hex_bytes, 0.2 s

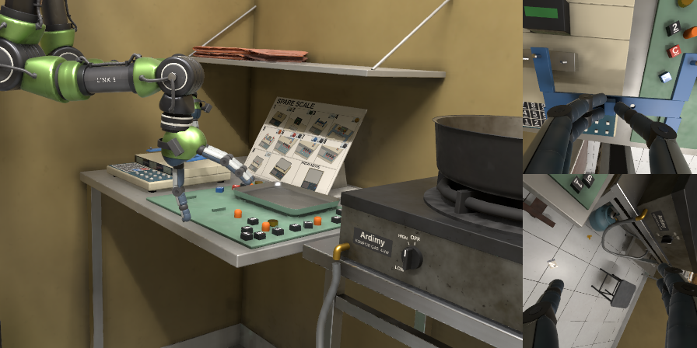R -75 275 1039, 57 81 -11, 80 -58 -16, 126, tips 0 -75 146, 12 74 147, -12 74 147. L -211 295 1686, -2 100 5, 64 5 -77, 10, tips 0 14 145, 12 -13 147, -12 -14 147. Base. Camera 423, 1 21 98, 100 -5 0

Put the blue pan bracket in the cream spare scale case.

8008008008008008000008008008008008008008008008008F85CE7D47F37E97FFFFF800800800800800800800800800800800800
